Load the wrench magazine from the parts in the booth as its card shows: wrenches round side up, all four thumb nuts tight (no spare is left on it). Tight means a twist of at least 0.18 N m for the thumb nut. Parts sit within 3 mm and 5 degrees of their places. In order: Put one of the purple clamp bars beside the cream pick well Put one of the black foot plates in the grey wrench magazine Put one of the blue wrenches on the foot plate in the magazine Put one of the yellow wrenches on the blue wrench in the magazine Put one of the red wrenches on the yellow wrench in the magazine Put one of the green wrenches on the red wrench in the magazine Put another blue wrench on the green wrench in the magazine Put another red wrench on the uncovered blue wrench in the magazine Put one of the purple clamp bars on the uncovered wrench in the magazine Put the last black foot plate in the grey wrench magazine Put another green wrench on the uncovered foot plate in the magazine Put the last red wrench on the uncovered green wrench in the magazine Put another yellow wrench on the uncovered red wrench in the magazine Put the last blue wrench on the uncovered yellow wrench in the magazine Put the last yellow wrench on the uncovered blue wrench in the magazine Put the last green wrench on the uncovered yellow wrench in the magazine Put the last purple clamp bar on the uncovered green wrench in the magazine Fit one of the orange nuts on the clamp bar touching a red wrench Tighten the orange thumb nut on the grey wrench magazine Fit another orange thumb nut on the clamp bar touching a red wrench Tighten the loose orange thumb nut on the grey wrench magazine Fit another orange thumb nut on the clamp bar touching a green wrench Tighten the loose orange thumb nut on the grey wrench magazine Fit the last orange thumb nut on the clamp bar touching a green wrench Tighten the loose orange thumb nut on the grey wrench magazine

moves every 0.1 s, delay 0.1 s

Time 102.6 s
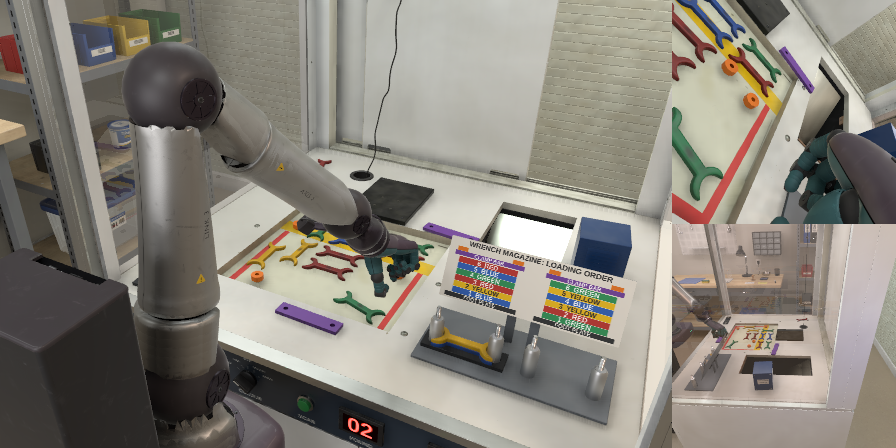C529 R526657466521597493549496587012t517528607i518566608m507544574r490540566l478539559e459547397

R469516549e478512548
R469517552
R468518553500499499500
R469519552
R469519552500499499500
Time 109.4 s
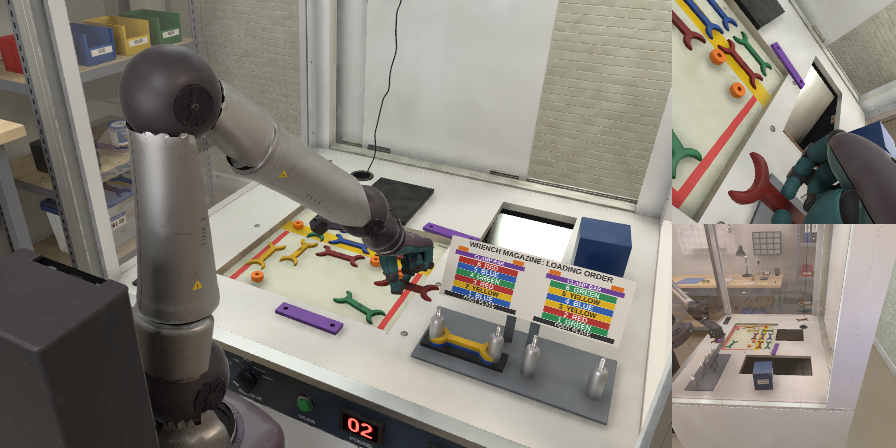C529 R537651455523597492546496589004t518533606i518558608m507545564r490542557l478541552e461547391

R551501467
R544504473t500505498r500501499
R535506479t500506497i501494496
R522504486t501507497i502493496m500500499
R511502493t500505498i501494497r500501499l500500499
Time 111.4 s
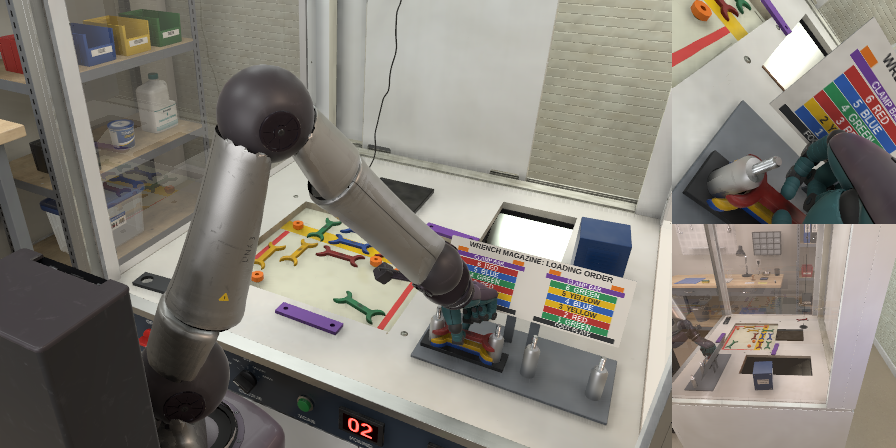C529 R558667443521598493549496587003t517533607i519558608m507545564r490543557l478542552e485552392

R499503499
hold
hold
hold
hold
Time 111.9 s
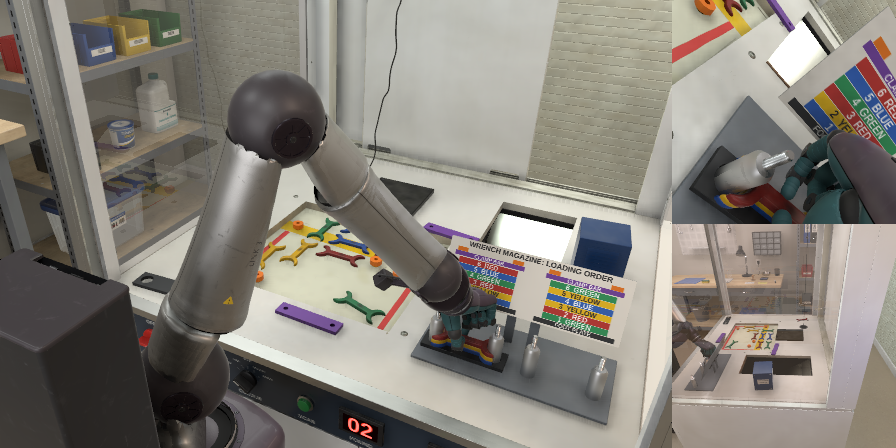C529 R558668443521598493549496587003t517533606i519558608m507545564r490543557l478542552e486552391

hold
hold
R499500501
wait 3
Rt501503499i500497498
R500500499t500501499i500499499
Rt500499500i500501500
R500499499t500496501i500503500
R499494497t500494502i500505500
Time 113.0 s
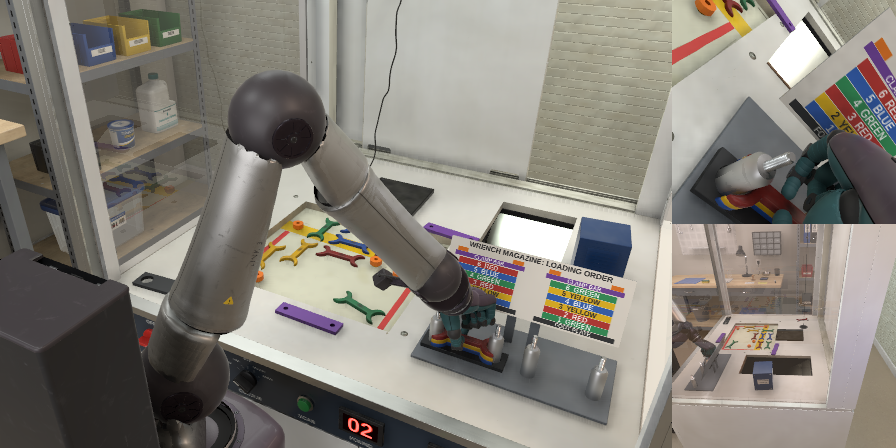C529 R558668443521598493549496587003t517533606i518559608m507545564r490543557l478542552e486552392

R498486495t500494500i499508500m500499505r500500502l500500502
R497476492t500498499i499505500m500500506r500497504l501498505
R494467493m500500506r500499504l501499503
R487462500500501500500m499500505r500497504l501498504
R478463510500503500500m499499504r500498503
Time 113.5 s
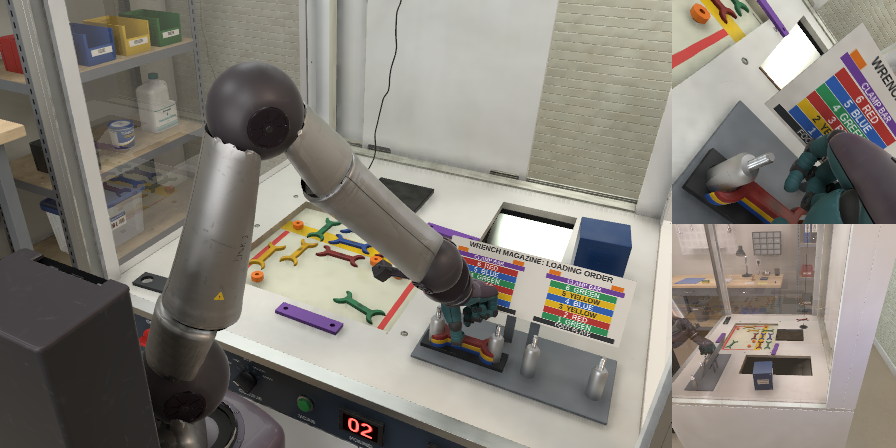C529 R557662441521598494549495587013t517527606i517566608m507544569r490541561l478540555e479550392

R469475519499505499500m500499503r500499503l501499503
R463489524499506499500r500500502
R463499526499506499500m500500501r500500502
R468504524500506500500r500500502l500500501
R472506522500505500500r500501501
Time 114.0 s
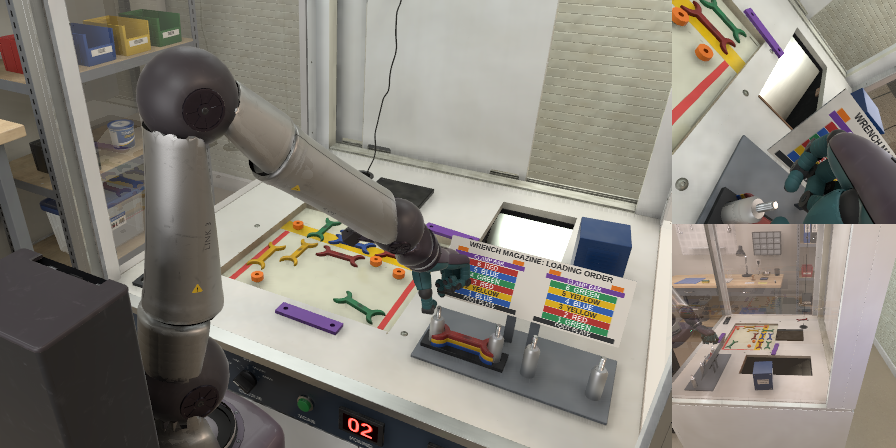C529 R544652449521597491554496584012t517528606i517566608m506543574r490540565l479539559e463547392

R475507520500504500500
R476508521500504500500e488501516
R476510523500505500500e487502522
R476512524499505499500e483504528
R476514524499505499500e479507534
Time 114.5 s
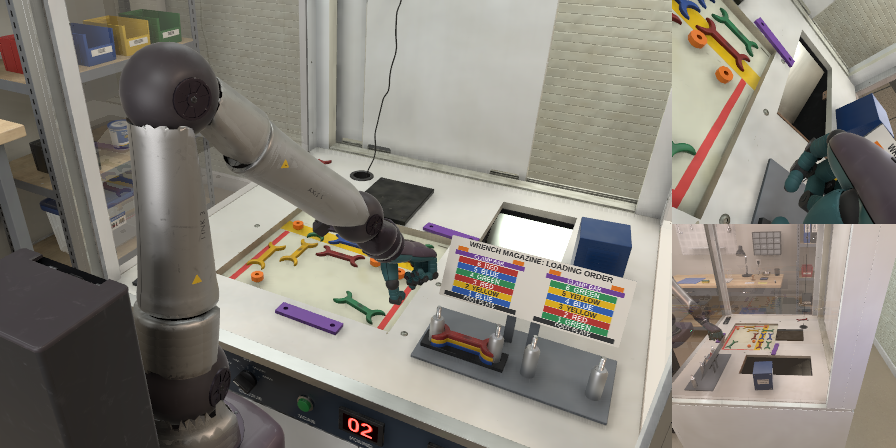C529 R532656459521597489560496580012t517528606i517566608m506543574r490540566l479539560e456547401

R474520529499506499500e471512546
R470526535500507499500e462520558
R469530539500507499500e457527562
R470531539500507499500
R476527532500506499500
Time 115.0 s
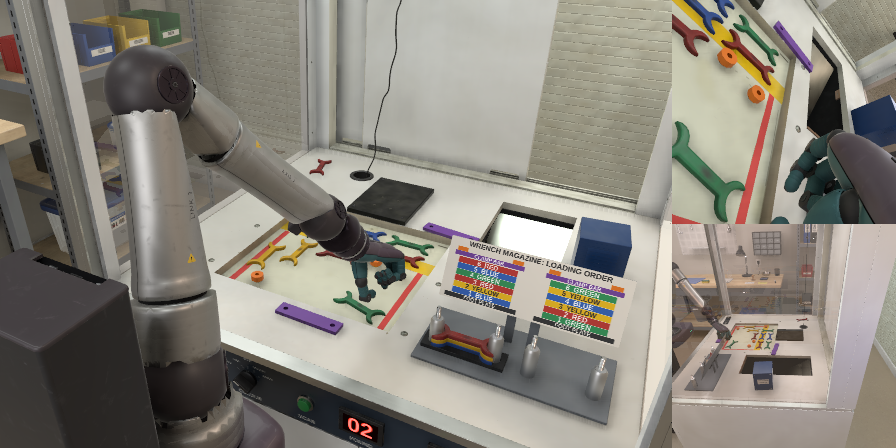C529 R522665472521597486567497574012t517528606i517566608m506543574r490540566l479539560e445553419

R481522524500505500500
R489514514500503500500
hold
hold
hold
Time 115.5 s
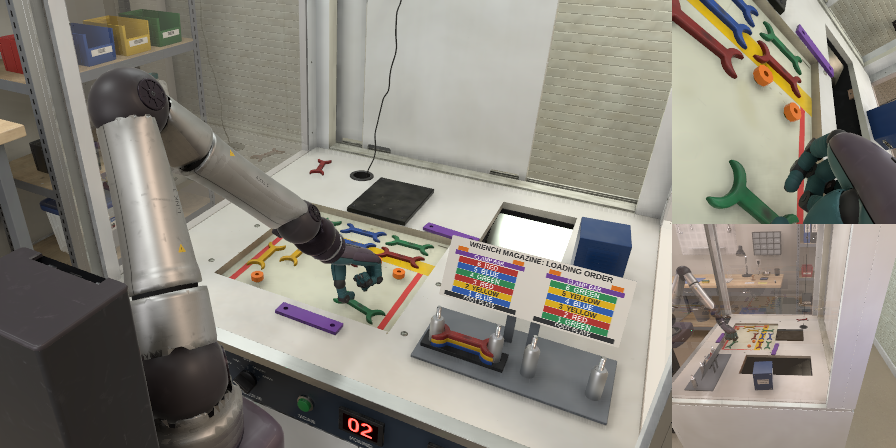C529 R514674482521596484572496570012t517528606i517566608m506543574r490540566l479539560e434563433

R500499499
hold
hold
R501499498
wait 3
R500504499
R500509498
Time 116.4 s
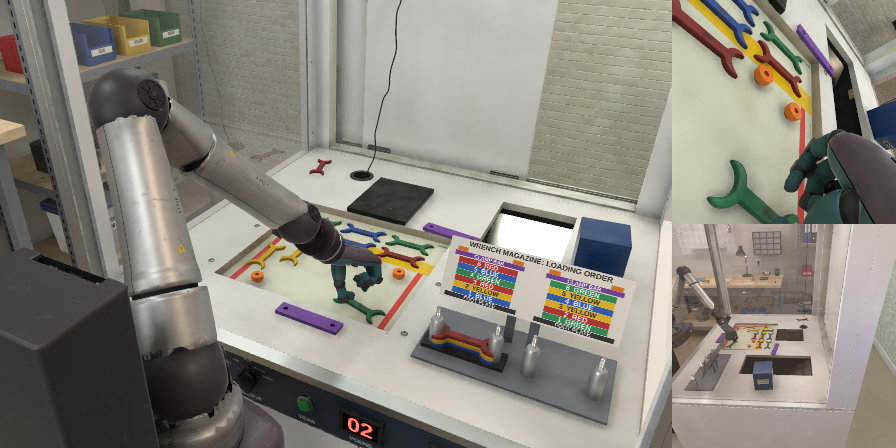C529 R514674482521597484572496570012t517528606i517566608m506543574r490540566l479539560e435563432

R500515498
R500518498
R500517498
R500514499
hold
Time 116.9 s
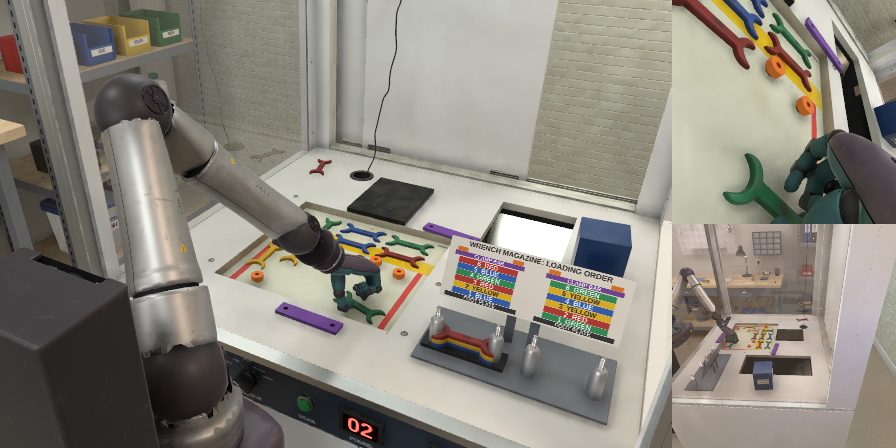C529 R514680482521596484572496570012t517528606i517566608m506543574r490540566l479539560e434566437

hold
R500502499
Rt501500501
hold
Ri500499501
Rt501505500i501495500
hold
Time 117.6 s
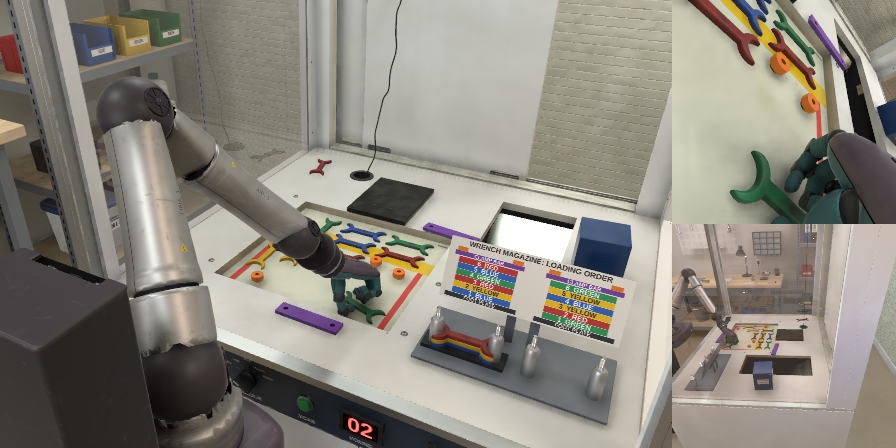C529 R514681482520597484572496570011t517529606i518565608m506543574r490540566l479539560e434567439

Ri501495500
Ri500496501
Ri500496501
Rt500502501i500496501
R500501498t501500500i500499500
R500499498t501503498i501496498m500500498r500500498l500501498
R500495498t501507496i501493496m500500497r500500497l501500497
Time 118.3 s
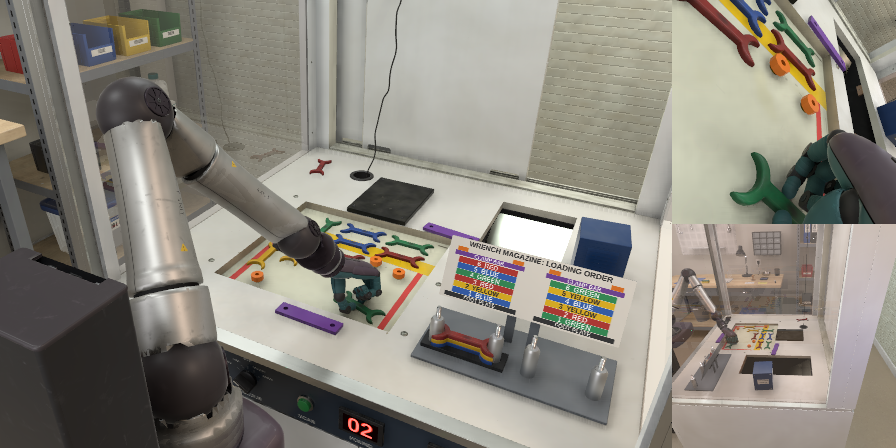C529 R514681482521597484572496570003t517533606i518559608m506543574r490540566l479539560e434567439

R500489498m500500497r500500497l501500497
R501482498t500506497i501493497m500500497r500500497l501501497
R501476498t500503499i501496499m500500497r500500497l501500498
R501477498m500500497r500500497l500500498
Rm500500497r500500497l500500498
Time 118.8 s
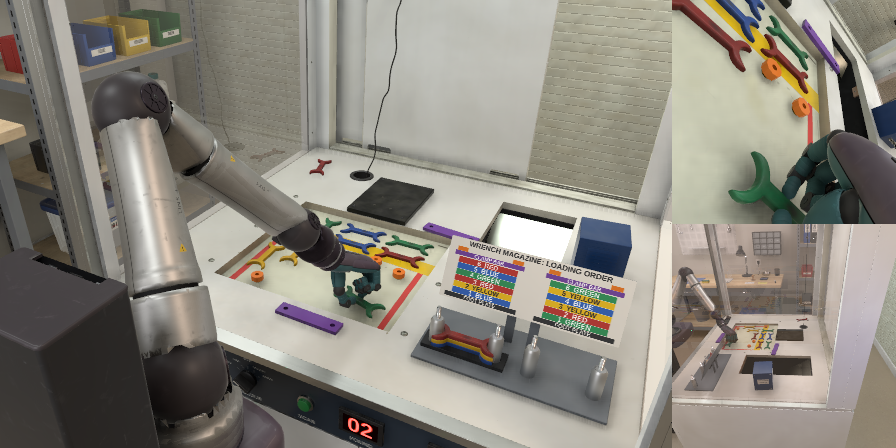C529 R514677482521596484571496570003t518533606i518559608m506543569r490540561l479540555e434564434

Rm500500497l500500498
hold
R500499499m500501498r500501498l500501499
R500499499
R501498498t500504498i500495498m500501498l500501499
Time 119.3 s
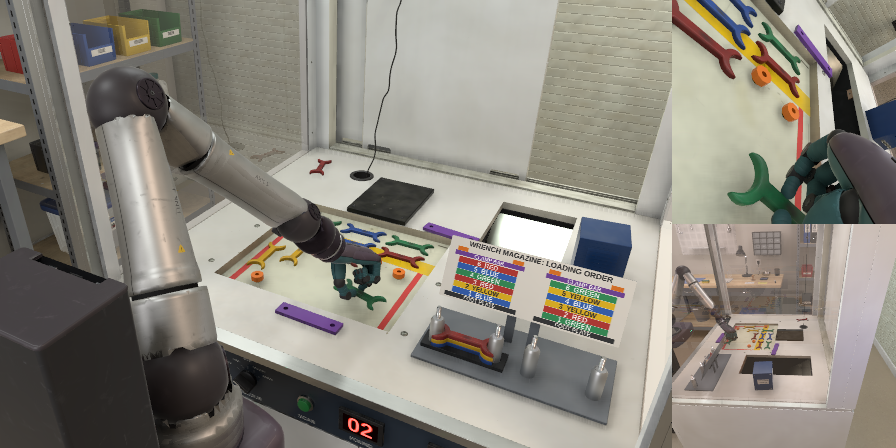C529 R514673482521596484572496570003t518533606i519559608m506544565r490541558l479540553e434562431

R506493492500499500500r499502499l500501499
R512485484500497500500
R519475473501495501500
R524468465501493501500
R529464460501491501500
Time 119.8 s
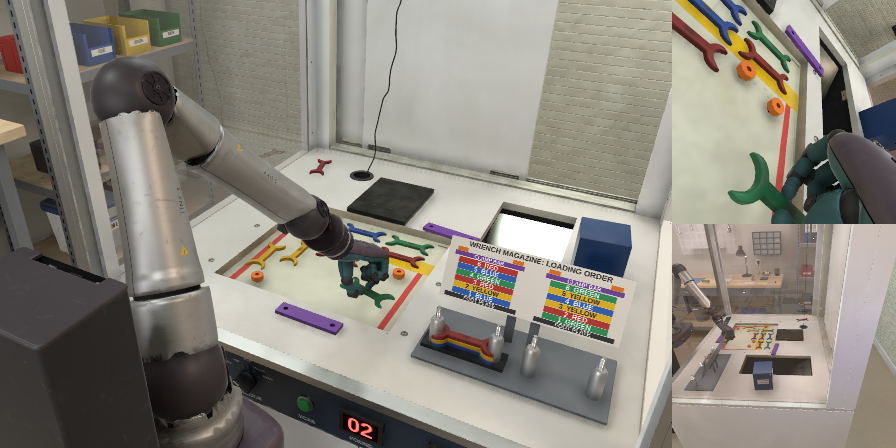C529 R519667476521597485569497573003t518533606i518558608m506545563r490543557l478541552e439557426

R530464459501491501500
R530470463501492500500
R527478469501494500500
R525484474500495500500
R525487476500495500500e513498477
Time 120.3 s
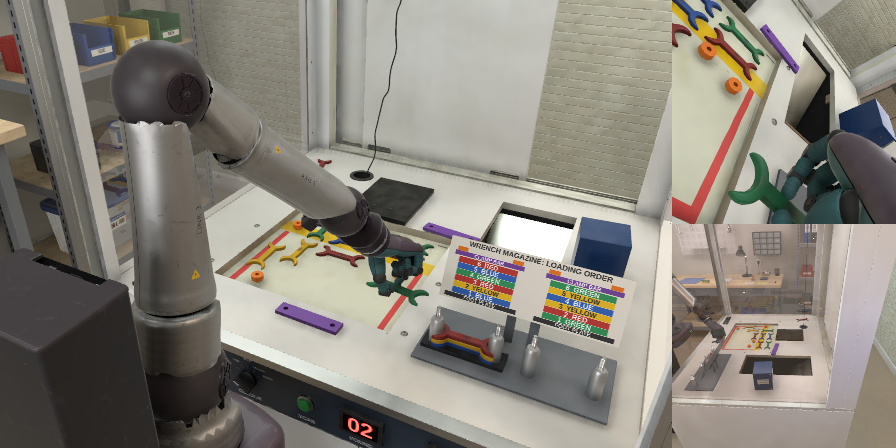C529 R531655460521597489560496580003t518533606i518558608m506545563r490543557l478541552e455547400

R528490477500495500500e512499486
R529493479500495500500e513500493
R531495480501495500500e515501496
R534498478501494500500e519502498
R540500475501493500500
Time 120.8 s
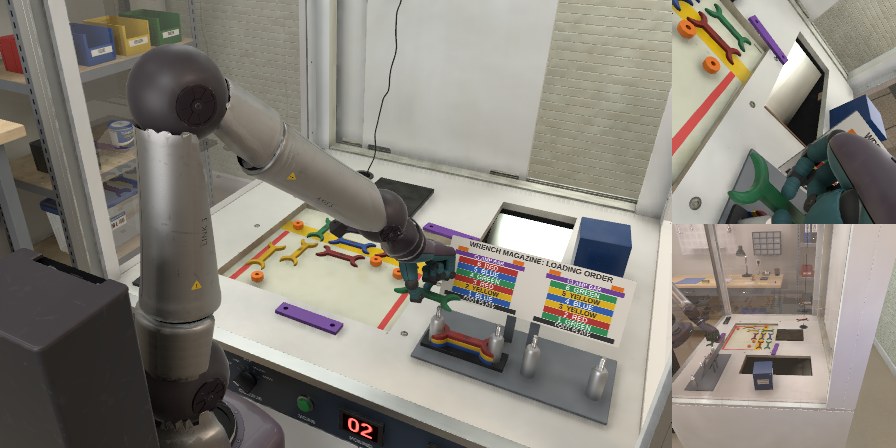C529 R543652451522597490554496584003t518533606i518558608m506545563r490543557l478541552e461547393

R540503476501493500500
R535505480501495500500t500505498i501494497
R523505487t500506497i502493496
Rt500507497i502492496
Ri501493496r500501499
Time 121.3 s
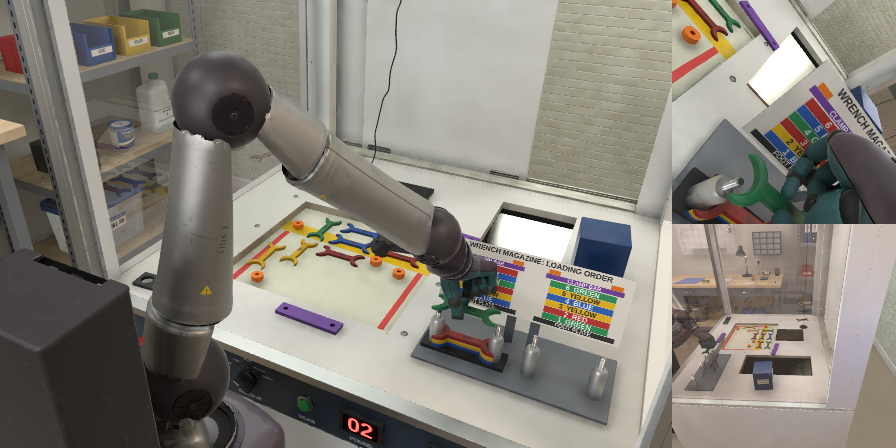C529 R557653443522597493548496588003t517533607i519558608m506545563r490543557l478541552e472548393

Rt500504498i500495498
hold
Ri501495497
hold
R500499499
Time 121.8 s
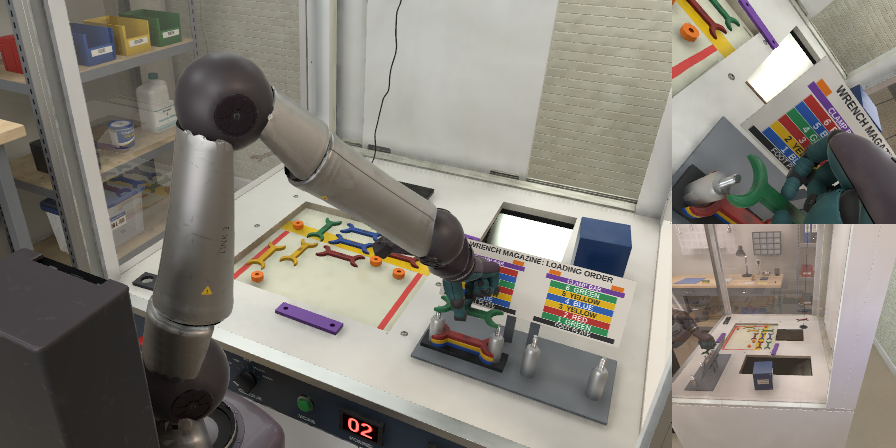C529 R557653443522597493548495588003t517533607i518558608m506545563r490543556l478541551e473548393

R499500499
hold
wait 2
R501507499501501501500
R503514498501501503500
R503521498
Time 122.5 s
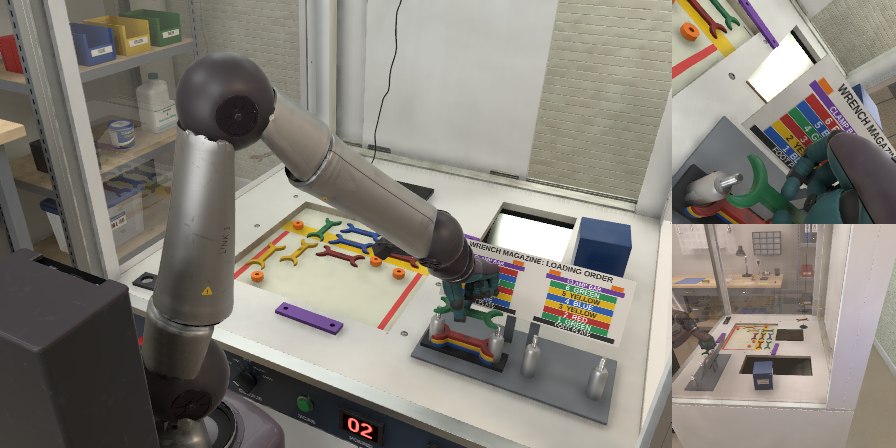C529 R557655443521597493548495588003t517533607i518558608m506545563r490543556l478541551e473549393

R502523498
R501523499
R500521499
R500516499
R499512499
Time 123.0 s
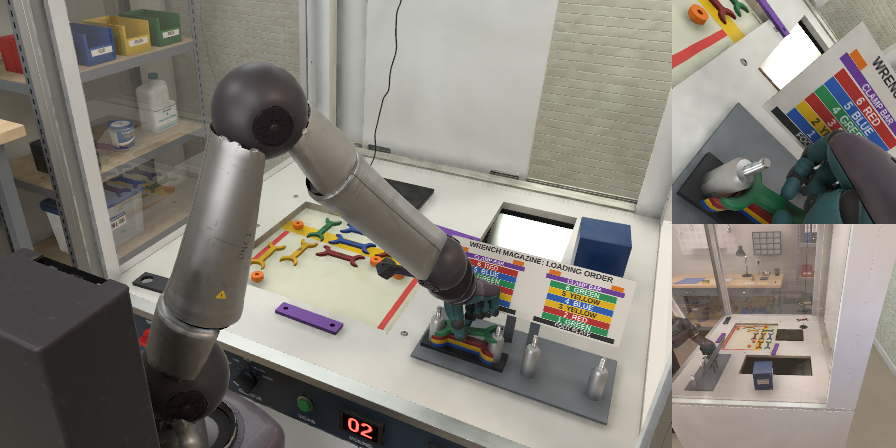C529 R558664443519598494548496587004t517533607i518558608m506545563r490543556l478541551e481551394

Rt500506497i501494497
R500503499t500505498i501495498
hold
Rt500505497i501494497
Rt500506497i501493497
Rt500507496i501492496
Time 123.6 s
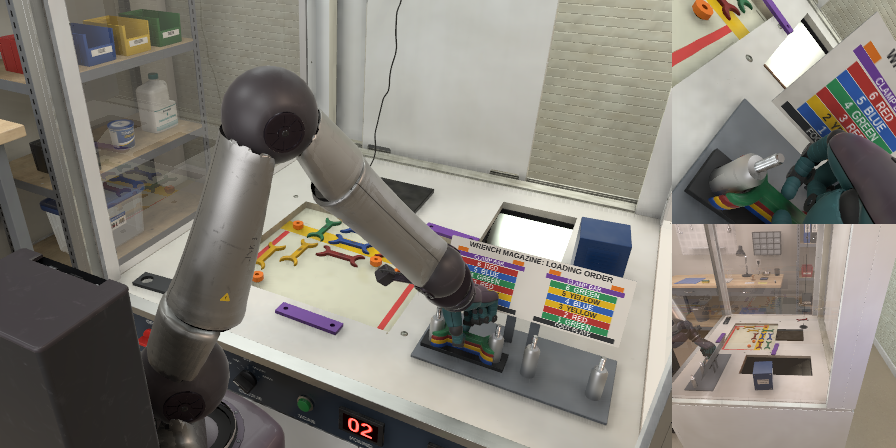C529 R558667443520598494548496587003t517533606i518558608m506545563r490543556l478541551e484552393

R500500499500501500500t500504498i501496498
Rt501500500i501500500
R501500499t500498500i500502500
Rt500495500i499504500
R500497498t499493500i498507500m500499503r500499502l500499502
R498490496t500496500i499506500m500499506r500498505l500499504
R495479494t500499500i500503500m500499507r500499504l500499503
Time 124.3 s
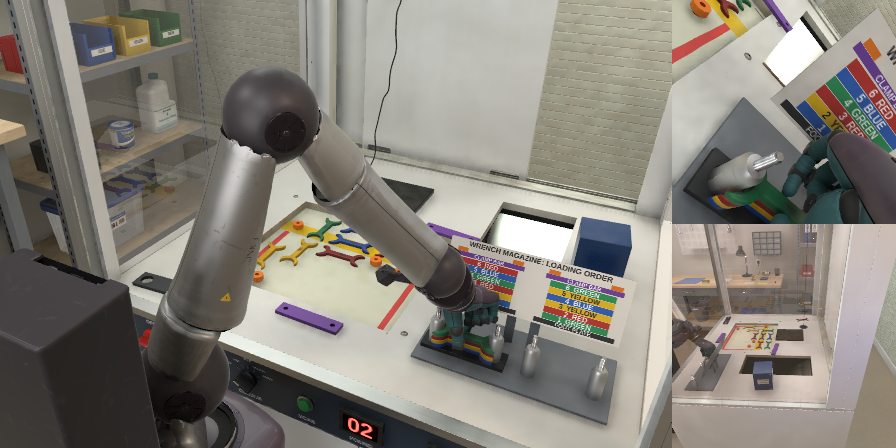C529 R558667442519598493549496587010t517529606i518563608m506544564r490543556l478541552e484552393

R494468493t500501500m500500506r500497504l501498503
R486463499m500500505r500498504l501498503
R472467511t500501500l501499503
R459479524
R451492534r500500502l500500502
